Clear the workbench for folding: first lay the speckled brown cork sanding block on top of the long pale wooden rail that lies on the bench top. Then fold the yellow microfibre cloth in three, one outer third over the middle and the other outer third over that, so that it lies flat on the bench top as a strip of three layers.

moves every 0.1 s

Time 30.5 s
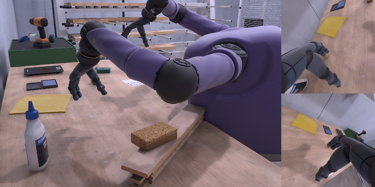C519 R492542530501600500407500537083t517489604i526592607m507592607e544512590 L459569445529596504589474463083t517510604i526409607m507409607e517540384

L529505462506510495500
L531502463506511496500
Re500501500 L532499464506511497500e538502481
L532496465507510499500
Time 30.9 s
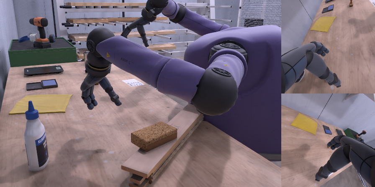C519 R492541530501600500407500537083t517489604i526592607m507592607e544512590 L473570429534594508581475447083t517510604i526409607m507409607e535543374

L533493467506509501500e542494487
L533492470505509503500
L532489473504508503500e541488493
L531487476504507504500e539486496
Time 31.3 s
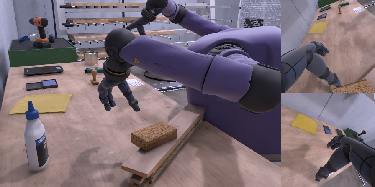C519 R492542530501600500407501537083t517489604i526592607m507592607e544513590 L487567416531594511574483435083t517510604i526409607m507409607e554539369

L530487479503507505500e536487498
L527487482502507505500e533487500
L525488484501506505500e529486502
L522489487501505504500e525488504
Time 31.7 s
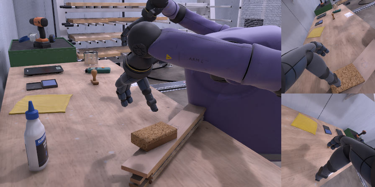C519 R492542530501600500407501537083t517489604i526592607m507592607e544513590 L497563409525596511569490429083t517510604i526409607m507409607e570533370

L520489490500505504500e521488504
L517490493500504504500e517490504
L514491494500503503500e514491504
L511494496500502502500
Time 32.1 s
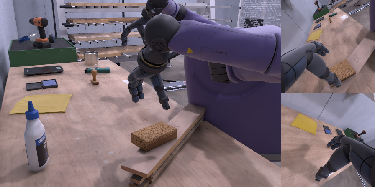C519 R492542530500600500407500537083t517489604i526592607m507592607e544513590 L504559405520597510565494424083t517510604i526409607m507409607e579529372

L507495498e505496502
hold
L502498500499501500500
L501499501
